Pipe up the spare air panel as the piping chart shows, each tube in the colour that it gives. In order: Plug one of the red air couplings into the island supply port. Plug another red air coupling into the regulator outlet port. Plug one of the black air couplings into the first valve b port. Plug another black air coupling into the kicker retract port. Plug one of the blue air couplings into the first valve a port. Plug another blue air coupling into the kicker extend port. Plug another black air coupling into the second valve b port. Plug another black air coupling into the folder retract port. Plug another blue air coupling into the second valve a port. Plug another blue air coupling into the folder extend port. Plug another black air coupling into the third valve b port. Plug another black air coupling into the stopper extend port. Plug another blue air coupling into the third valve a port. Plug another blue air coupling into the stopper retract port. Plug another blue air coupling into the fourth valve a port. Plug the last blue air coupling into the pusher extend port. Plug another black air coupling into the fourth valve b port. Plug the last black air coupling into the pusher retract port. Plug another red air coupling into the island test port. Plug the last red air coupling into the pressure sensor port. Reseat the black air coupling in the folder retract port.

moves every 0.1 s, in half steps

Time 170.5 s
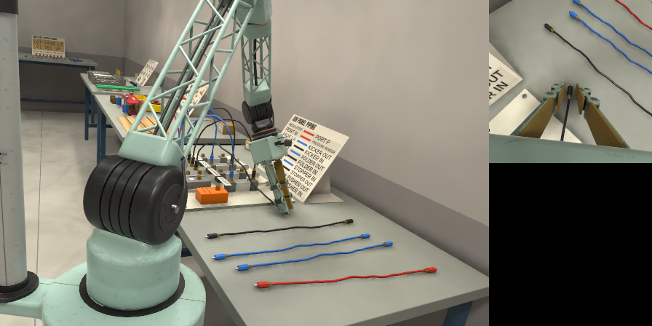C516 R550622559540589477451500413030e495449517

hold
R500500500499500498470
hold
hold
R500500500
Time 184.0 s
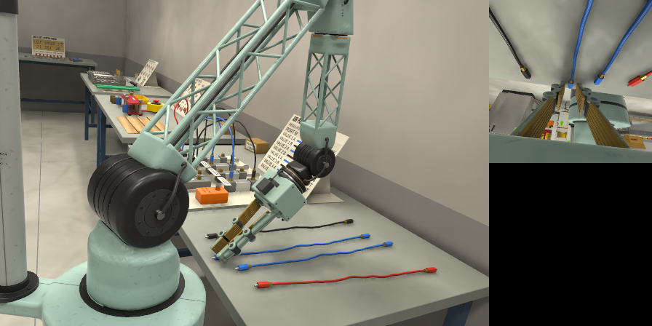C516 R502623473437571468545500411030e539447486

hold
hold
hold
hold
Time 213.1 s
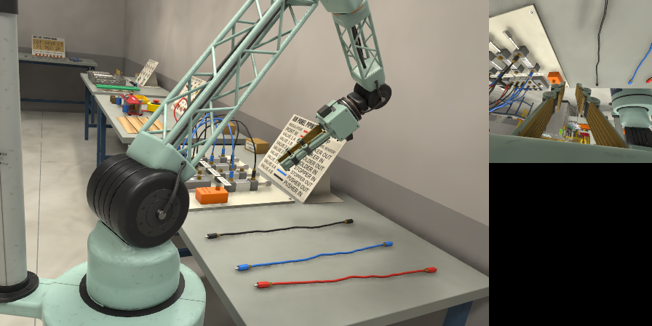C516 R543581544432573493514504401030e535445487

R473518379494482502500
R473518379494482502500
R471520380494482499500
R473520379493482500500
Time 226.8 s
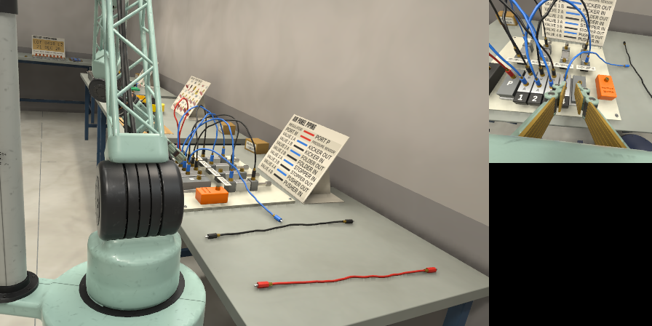C516 R453596583568568529539500408025e421438502

R604482451497542499500
R610490456497546499500
R611496458498548501500
R616498458498550501500
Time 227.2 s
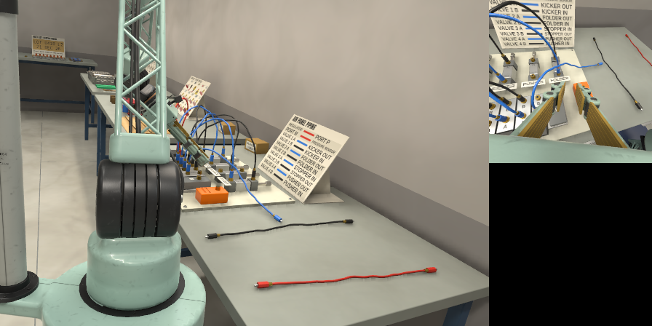C516 R476594573571570506508500400030e434437505

R614498459500552500500
R615500460501552502500
R616498458501552502500
R617498456500552500500
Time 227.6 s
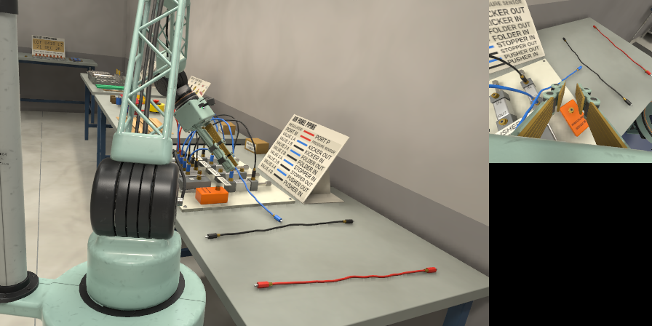C516 R501593564566572479469501405030e452438510

R614500459502550499500
R614506459502546499500
R613518454500542500500
R603534456501538502500
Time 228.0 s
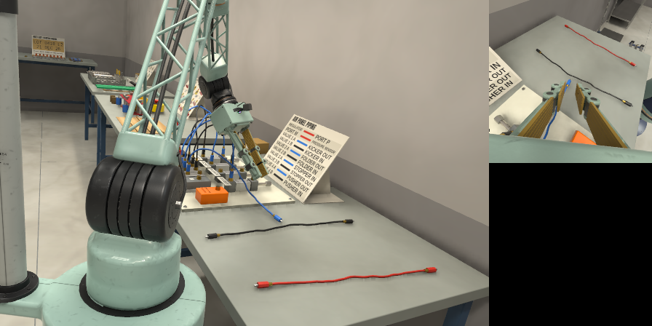C516 R526595554553574458437500422030e472442514

R580550462503532501500
R556564468502524499500
R533568478500516500500
R515562486501508502500
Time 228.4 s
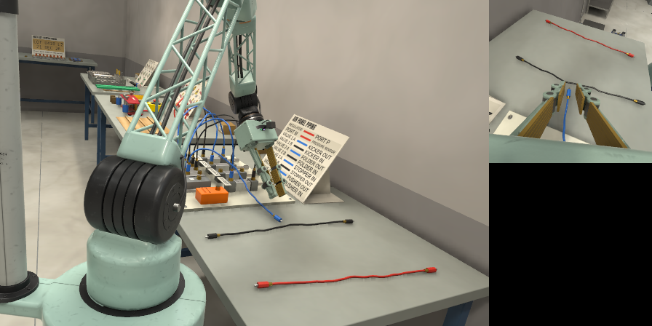C516 R540608547541575448422499437030e487450521

R508550490
R506536494
R502518496502500499500
hold
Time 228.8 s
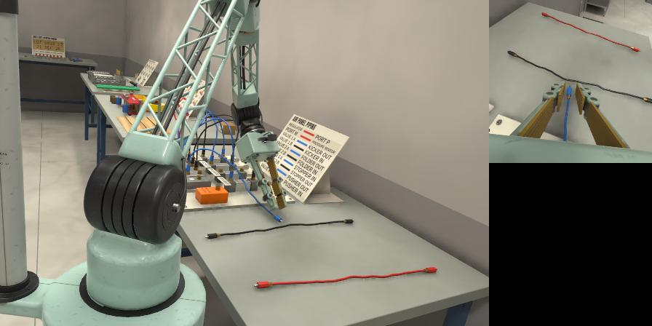C516 R541616546541575448422499438030e490455525

hold
hold
R503512498503500501500
R506524494504500502500
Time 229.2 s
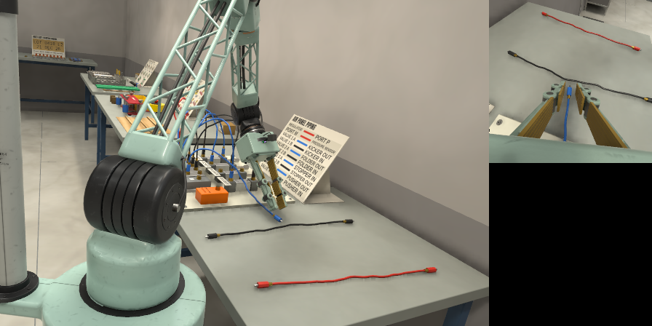C516 R541617545541576449422500438030e490454525

R507528493
R506524494
R502520496
R501512497
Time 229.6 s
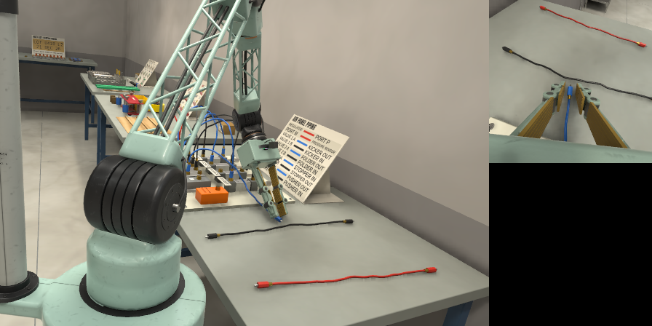C516 R542622544540576449422500438030e492457527

R500506500
R500502500
R500500500501500502470
hold
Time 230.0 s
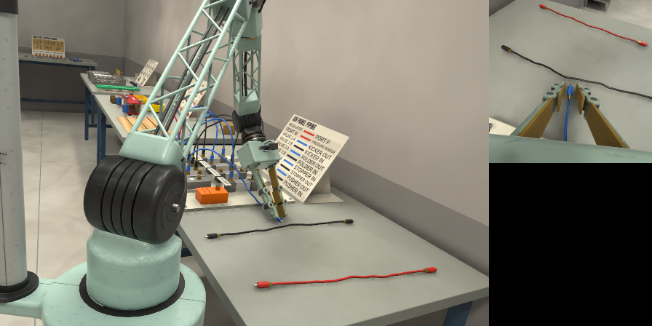C516 R542623544540577450422500438030e492457527

hold
hold
hold
hold
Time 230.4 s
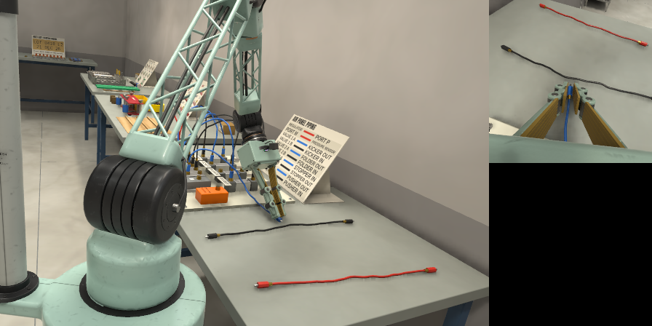C516 R542623544539577450422500438014e492457527

hold
hold
hold
R497480502
R492456505
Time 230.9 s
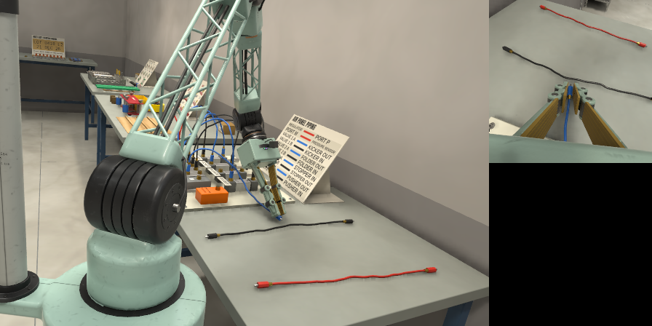C516 R542620544540577450422500438014e492456526

R486432507499498503500
R484416513498496508500
R483400518497496514500
R485390529499494520500
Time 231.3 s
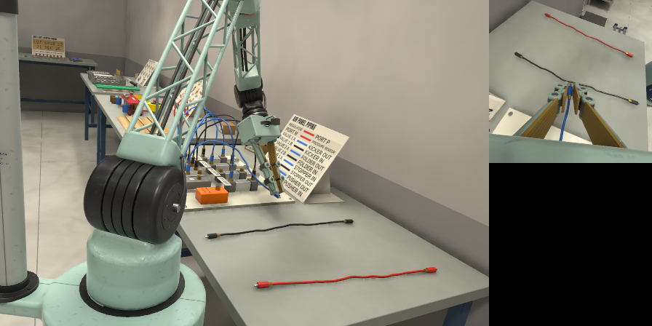C516 R538600548536580452425494434014e488445515

R490390547502490525500
R499400568506486527500
R508418585509482528500
R514434598514478529500
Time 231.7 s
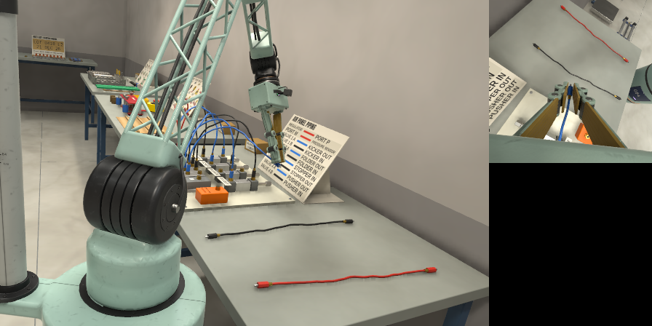C516 R538581561525588459434485426014e488437504

R515448607518476531500
R511456612521476532500
R501466614523474535500
R490474616526472536500
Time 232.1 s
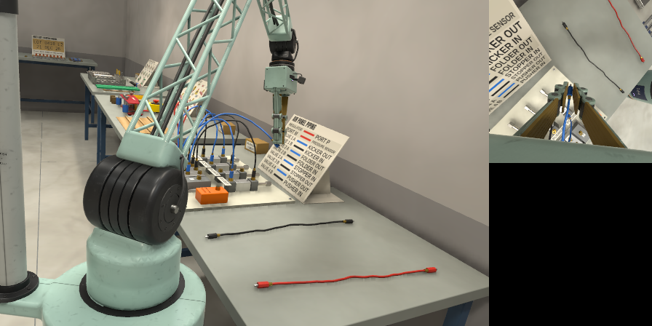C516 R539570588506597476457481412014e494440506

R480484616527472537500
R470494615528472539500
R462504613528474539500
R460516610528474539500
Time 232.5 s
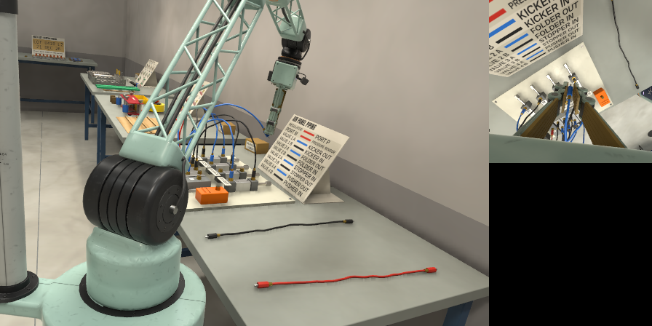C516 R532568613483598492481488403014e502448515

R460540600528474539500
R461566586525474541500
R462592549517474541500
R461606509509476539500
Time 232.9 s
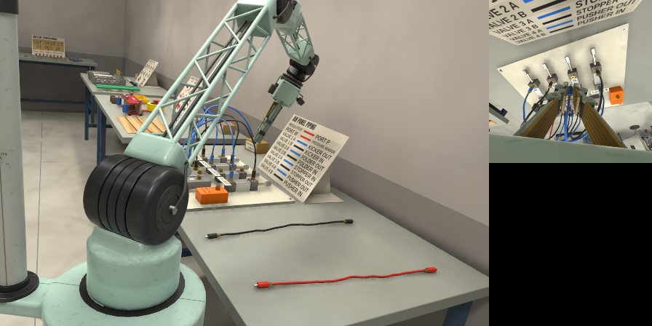C516 R524581627461592497502497400014e511465528

R441590479505476540500
R418564463499474539500
R413540459495476532500
R420528462491480527500
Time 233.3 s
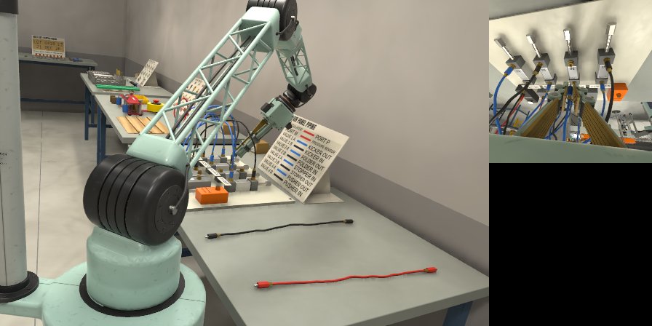C516 R506596620438577487522501402014e515476535

R432524466493484522500
R446526473494490516500
R467530483
R486530493
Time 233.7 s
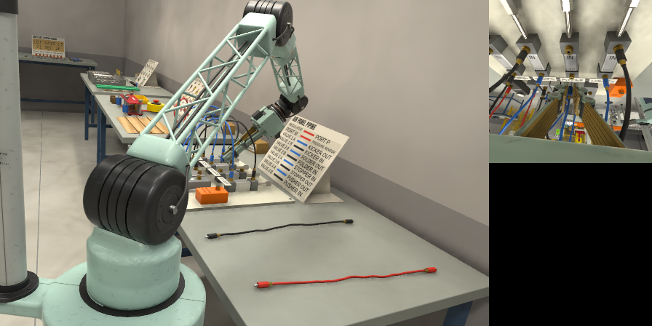C516 R496602615433571480528500404014e513480539

R496518498
R499508498
hold
hold
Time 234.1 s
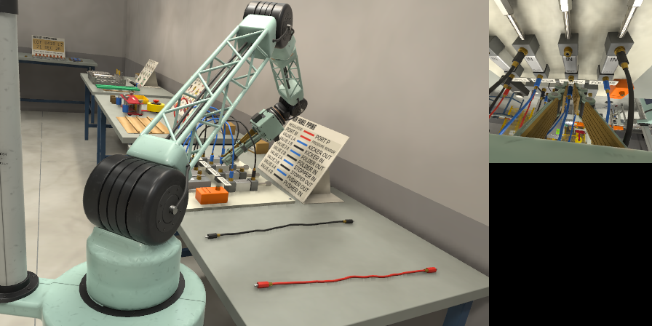C516 R496604615432571480528500404014e514481539

hold
R500504500
R500510500
R500512500499500503500
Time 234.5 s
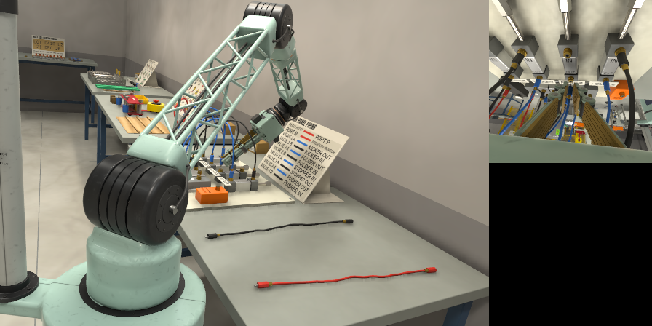C516 R496605615432571480528500404014e514481540

R498512501
R500510500
R500510500
R500510500
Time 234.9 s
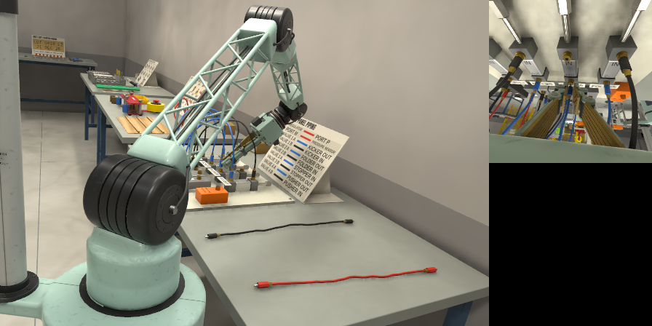C516 R496607615431570480528500404014e515483541

R500512500
R500514500
R500516500
R499518498
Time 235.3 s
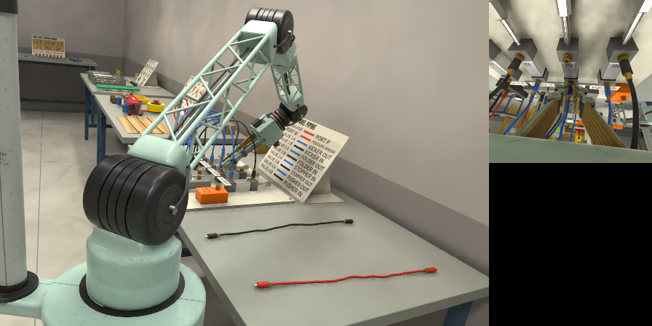C516 R496608615431569480528500404014e515485541

R499522498
hold
hold
R499506498
